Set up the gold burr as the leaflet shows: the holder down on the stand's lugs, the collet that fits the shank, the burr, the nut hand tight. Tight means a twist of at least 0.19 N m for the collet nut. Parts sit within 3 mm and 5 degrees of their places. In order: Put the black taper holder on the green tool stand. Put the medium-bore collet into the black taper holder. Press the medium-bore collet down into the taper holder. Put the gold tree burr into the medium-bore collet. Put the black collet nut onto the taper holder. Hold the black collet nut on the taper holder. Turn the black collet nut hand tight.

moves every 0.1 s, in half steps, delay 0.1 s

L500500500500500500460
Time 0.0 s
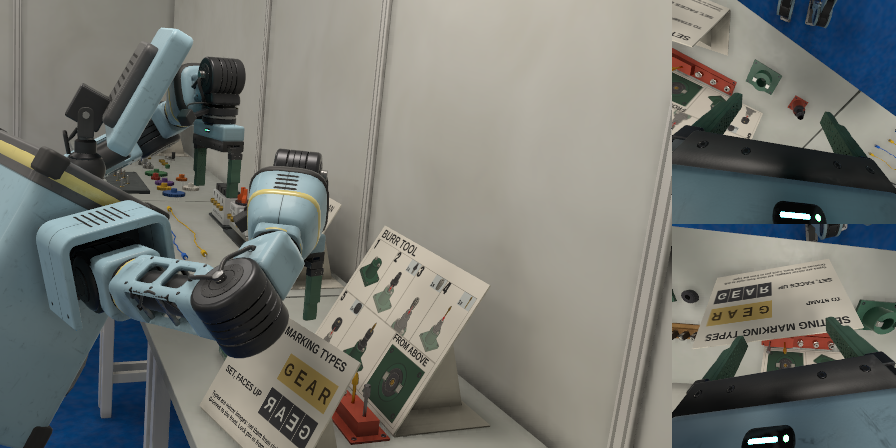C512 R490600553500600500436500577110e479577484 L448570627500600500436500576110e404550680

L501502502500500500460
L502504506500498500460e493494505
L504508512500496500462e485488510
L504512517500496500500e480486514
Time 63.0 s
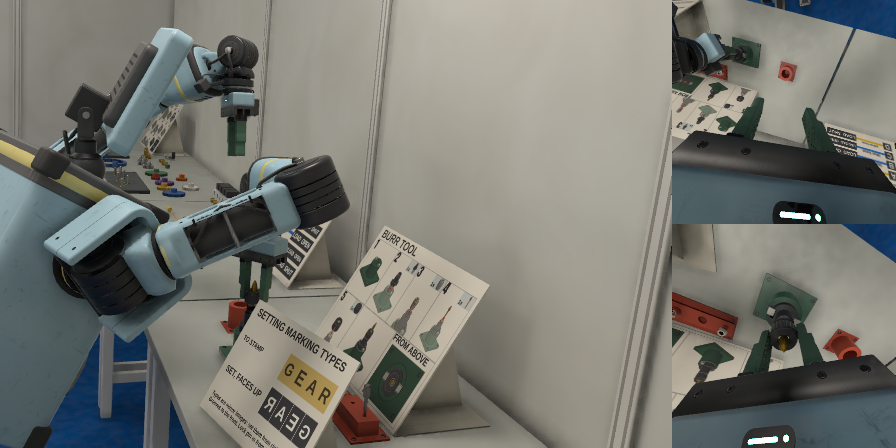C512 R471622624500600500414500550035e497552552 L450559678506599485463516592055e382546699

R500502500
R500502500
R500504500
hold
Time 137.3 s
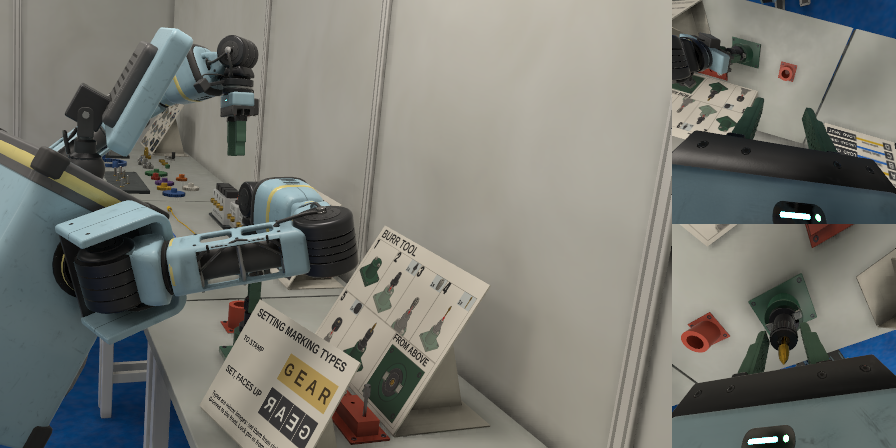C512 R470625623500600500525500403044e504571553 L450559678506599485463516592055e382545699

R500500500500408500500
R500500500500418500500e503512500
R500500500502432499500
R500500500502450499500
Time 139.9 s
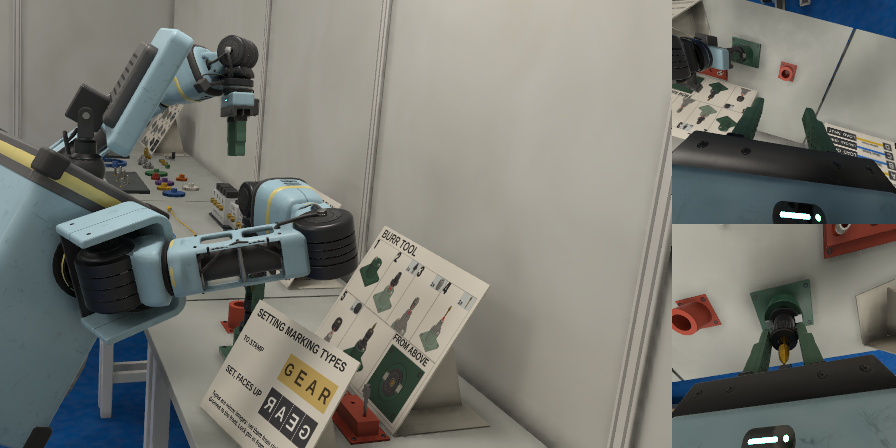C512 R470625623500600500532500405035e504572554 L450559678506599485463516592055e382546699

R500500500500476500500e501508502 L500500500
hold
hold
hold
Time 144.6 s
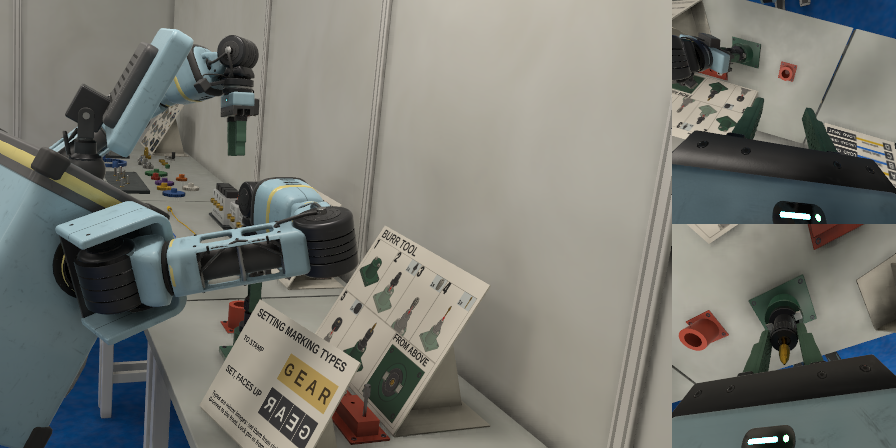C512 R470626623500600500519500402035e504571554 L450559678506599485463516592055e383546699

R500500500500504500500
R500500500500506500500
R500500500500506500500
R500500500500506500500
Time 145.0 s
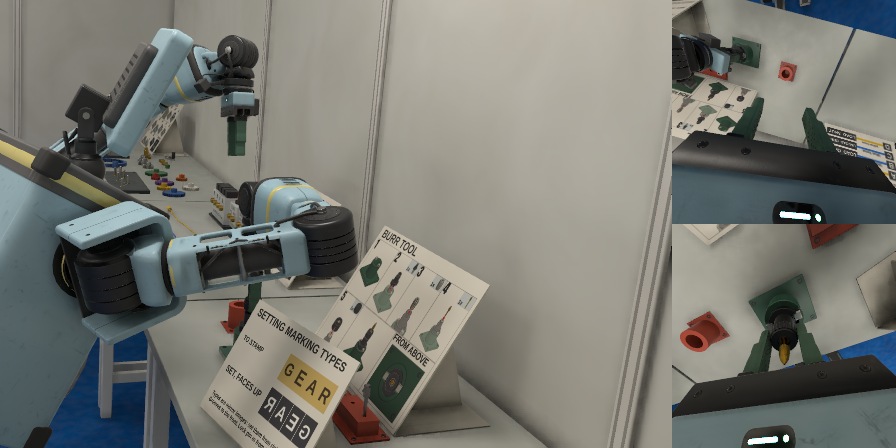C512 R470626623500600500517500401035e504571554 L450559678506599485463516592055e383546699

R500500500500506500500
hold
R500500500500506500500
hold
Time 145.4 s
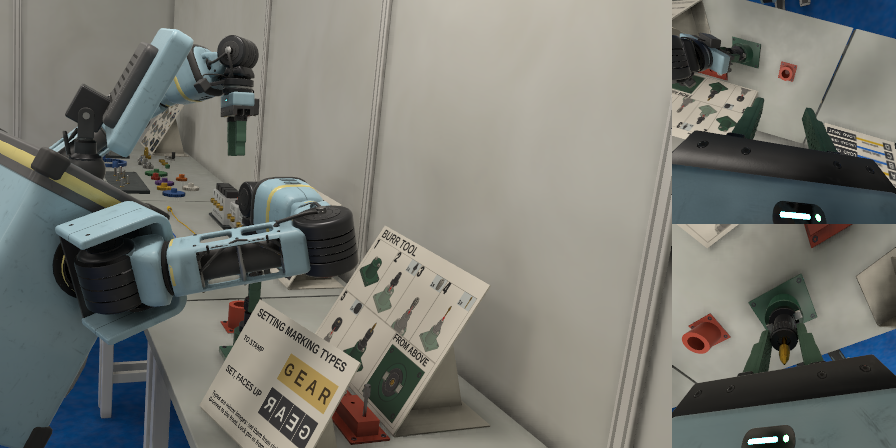C512 R470626623500600500515500401035e503571554 L450559678506599485463516592055e383546699

R500500500500506500500
hold
R500500500500506500500
hold
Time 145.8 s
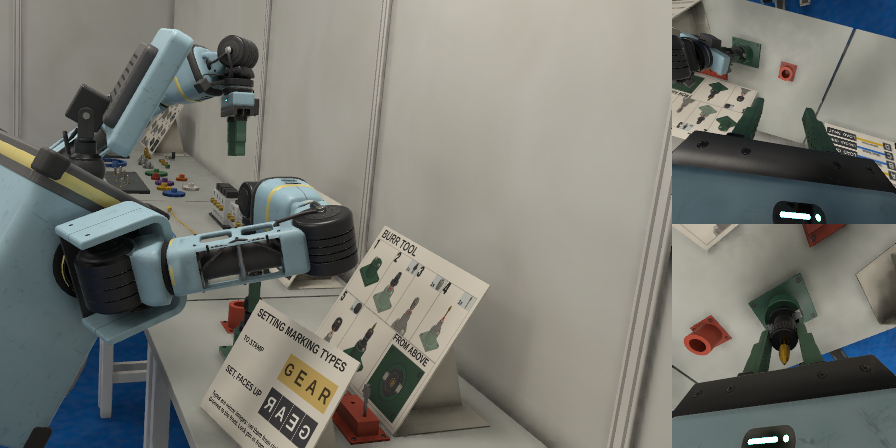C512 R470626623500600500512500401035e503571554 L450559678506599485463516592055e383546699

R500500500500504500500
R500500500500506500500
hold
R500500500500506500500
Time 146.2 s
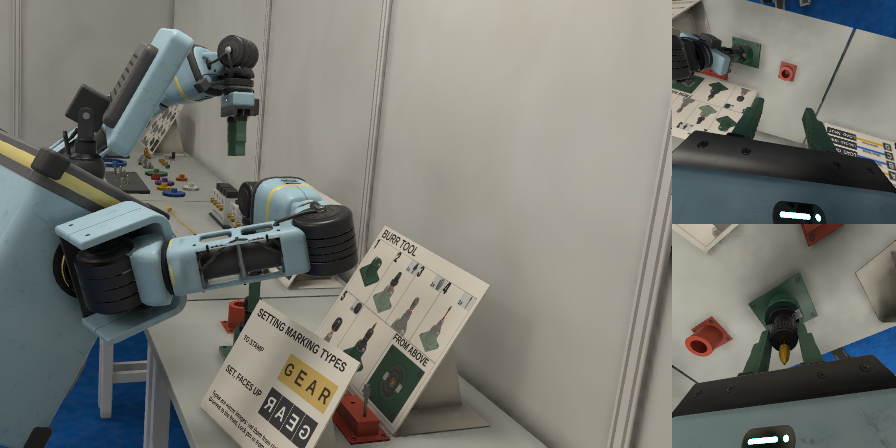C512 R470626623500600500510500400035e503570554 L450559678506599485463516592055e383546699

R500500500500506500500
R500500500500506500500
hold
R500500500500506500500
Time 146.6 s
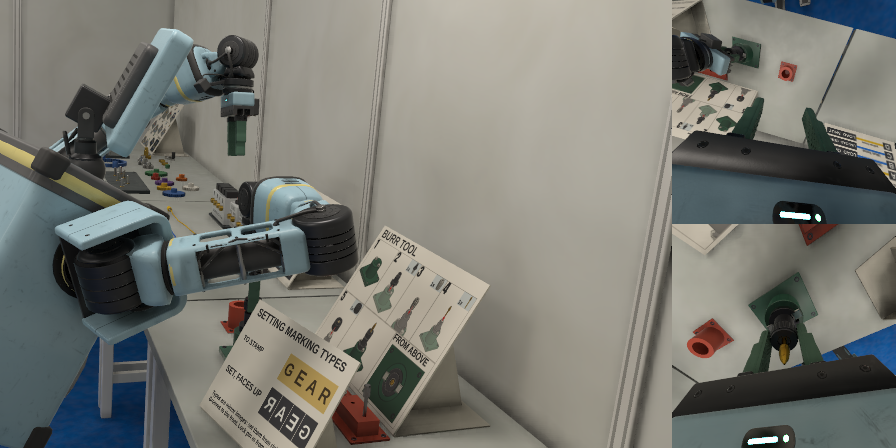C512 R470626623500600500507500400035e503570554 L450559678506599485463516592055e383546699

hold
R500500500500506500500
hold
hold
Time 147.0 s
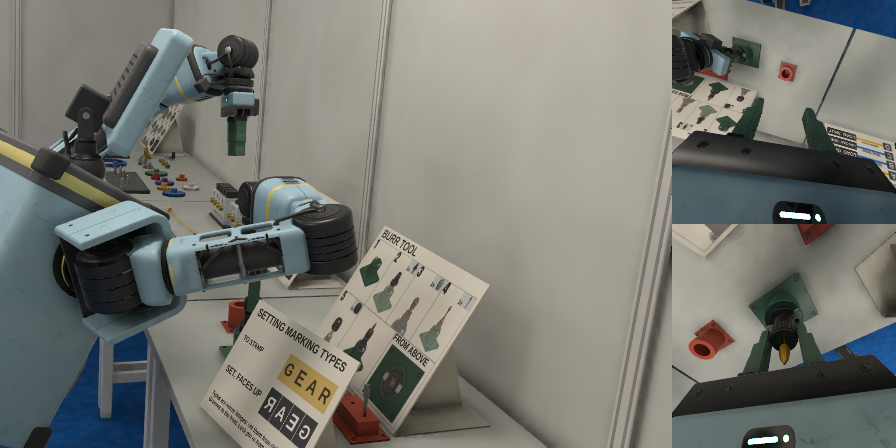C512 R470626623500600500505500400035e503570554 L450559678506599485463516592055e383546699

R500500500500502500520
hold
hold
hold
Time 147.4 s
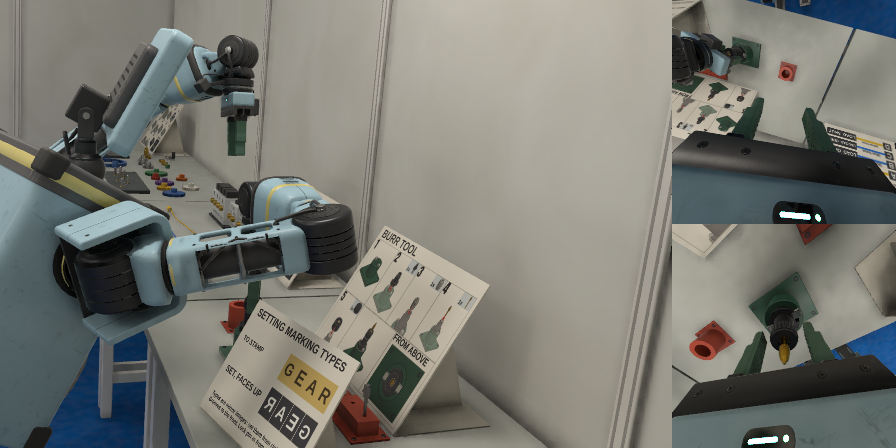C512 R470626623500600500504500400055e503570554 L450559678506599485463516592055e383546699

hold
hold
R500496500
R500490500
R500484500
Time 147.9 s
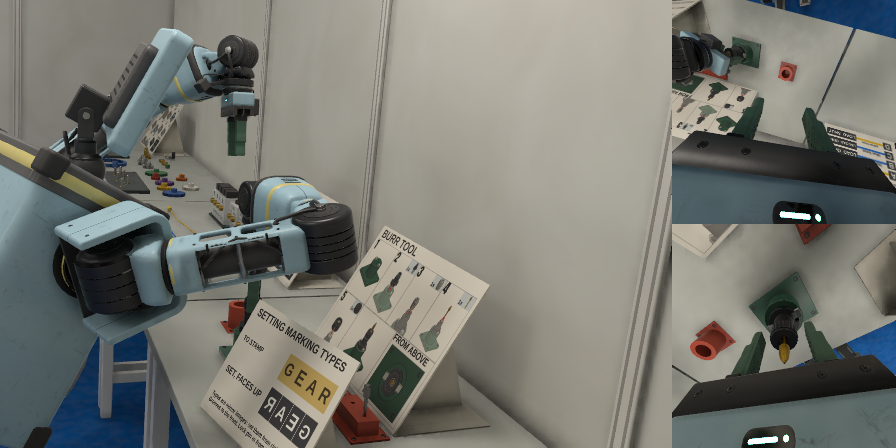C512 R470625623500600500504500400055e503570554 L450559678506599485463516592055e383546699

R500476500e499494498
R500468500e499492496
R500462500e497488500
R501454502
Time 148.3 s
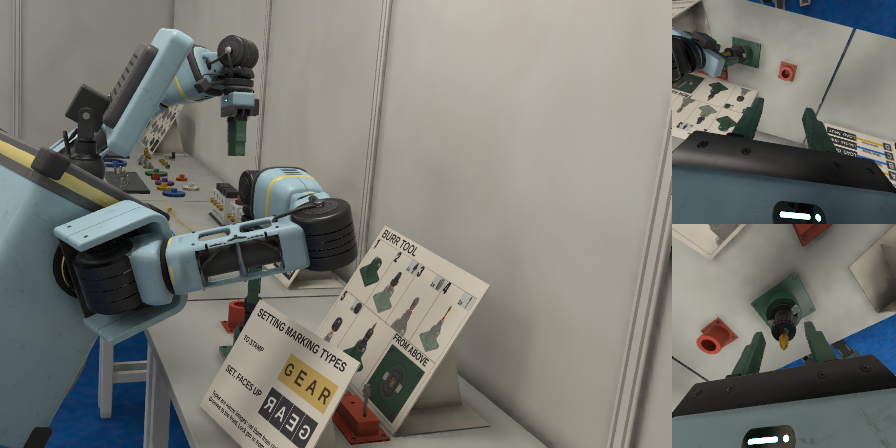C512 R470619623500600500504500400055e503568553 L450559678506599485463516592055e383546699

R500448500
R500444500
R503440498
R508438490
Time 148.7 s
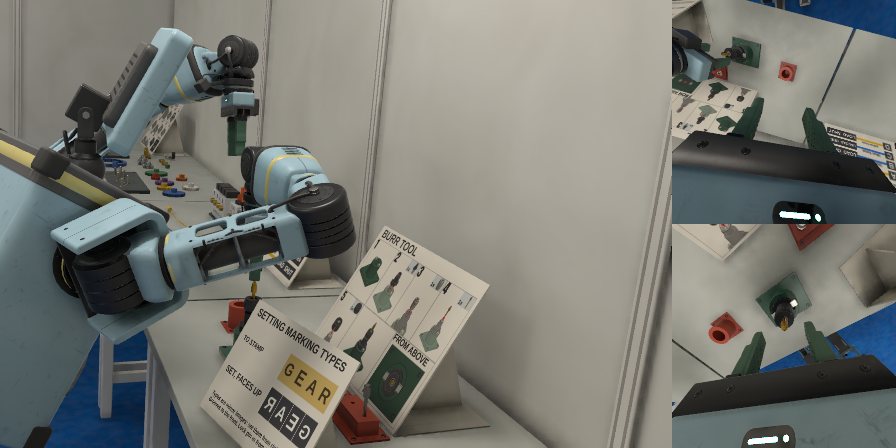C512 R471607623500600500504500400055e501563553 L450559678506599485463516592055e383545699

R512440482
R521450471
R530460459e494482453
R534470454
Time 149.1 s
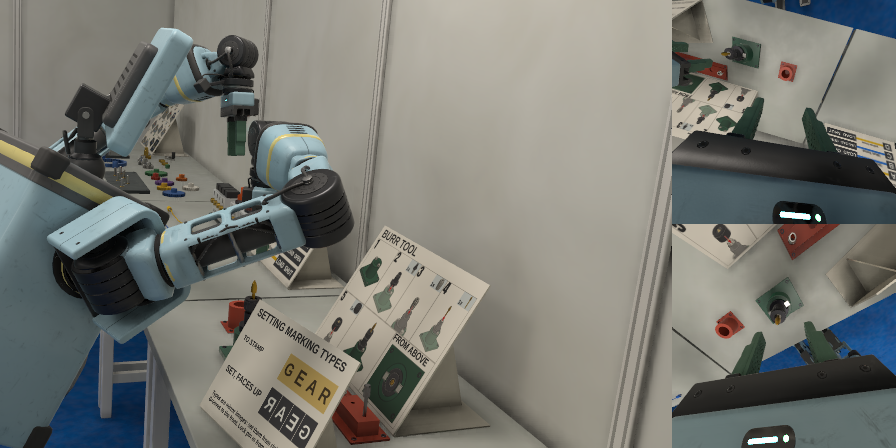C512 R474595618500600500504500400055e499557548 L450559678506599485463516592055e382545699

R534478452e495494445
R534482454e491490445
R530482459e491492452
R525484463e491494460
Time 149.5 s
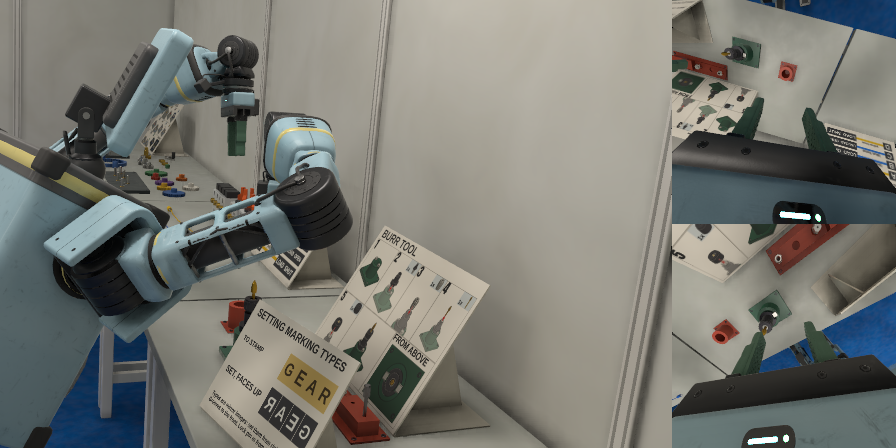C512 R482590608500600500504500400055e498555536 L450559678506599485463516592055e383546699

R523488467e490492465
R520490473e492494471
R515492480
R510494486
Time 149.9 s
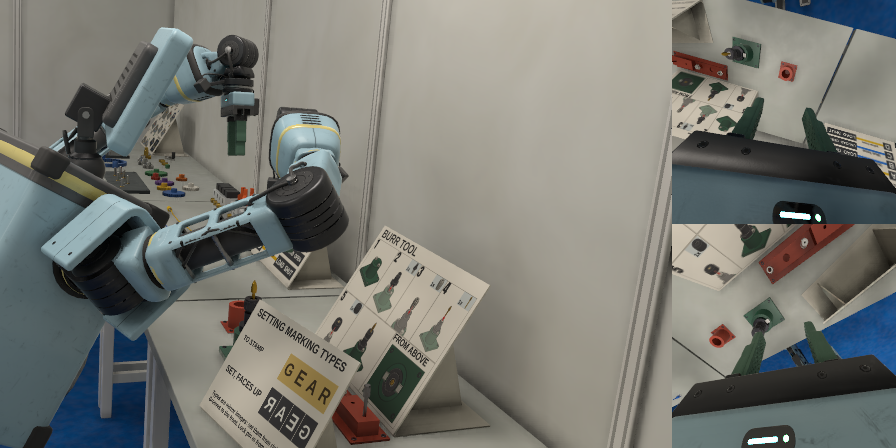C512 R486587601500600500504500400055e496553528 L450559678506599485463516592055e382545699

R507496493
R505498497
hold
hold
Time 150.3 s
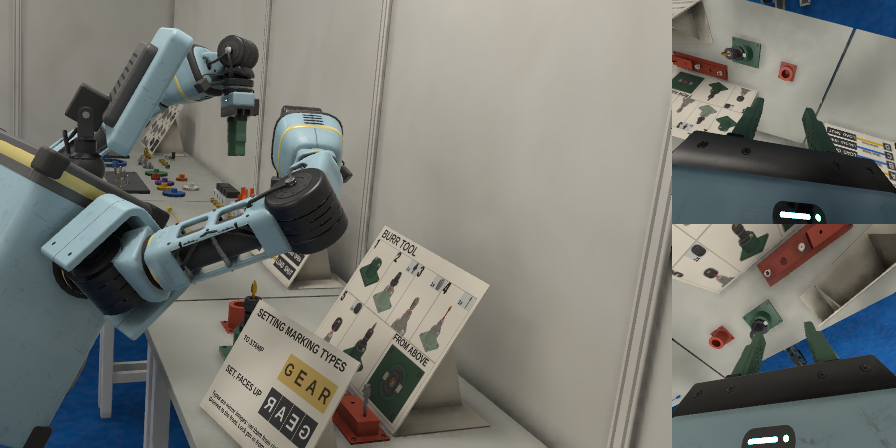C512 R488587600500600500504500400055e496554526 L450559678506599485463516592055e382545699

hold
hold
hold
hold
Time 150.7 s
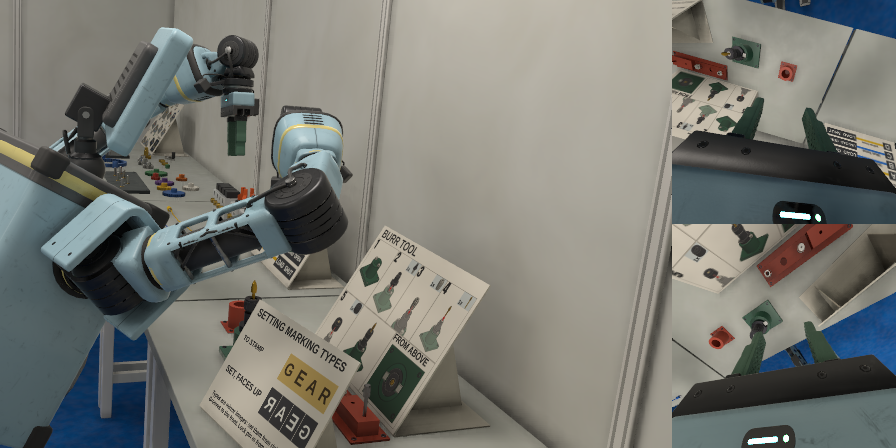C512 R488587600500600500504500400055e496554526 L450559678506599485463516592055e382545699

hold
hold
hold
hold
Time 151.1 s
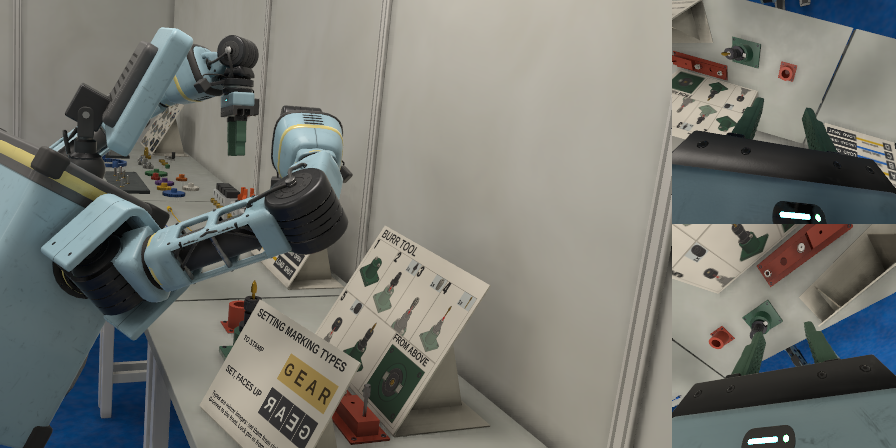C512 R488587600500600500504500400055e496554526 L450559678506599485463516592055e382545699

done
